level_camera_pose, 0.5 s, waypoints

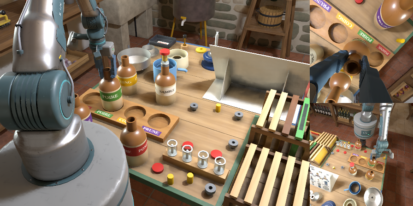R -247 636 1032, 0 100 0, -98 0 18, 35. Base. Camera 829, -3 61 79, 100 4 0
R438659508500600500402500518035 B500500500

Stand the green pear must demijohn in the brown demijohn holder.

R438663508500600500402500518025 B500499501
